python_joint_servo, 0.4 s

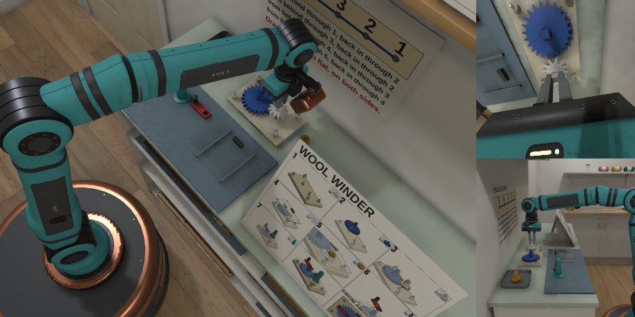R joints -9 8 92 0 80 74, 731 109 97, 0 0 -100, 90 43 0, 12. Base. Camera 410 -445 1001, 16 41 -90, 96 -28 4
arm.servo_j([-0.161, 0.140, 1.602, -0.001, 1.395, 1.285])
arm.gripper.move(0.012)
base.move(0.000, 0.000, 0.000)

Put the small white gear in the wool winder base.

arm.servo_j([-0.161, 0.140, 1.606, -0.001, 1.391, 1.276])
arm.gripper.move(0.000)
